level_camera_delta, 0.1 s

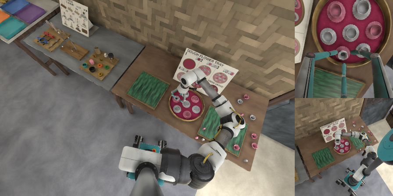R 257 1011 438, 0 100 -1, -62 0 -78, 51, tips 0 -32 199, 27 16 199, -29 17 200. Base. Camera 1077, 0 92 39, 100 0 0

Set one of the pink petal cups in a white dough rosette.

R534475467500500500504t500499500i503501500m498501500
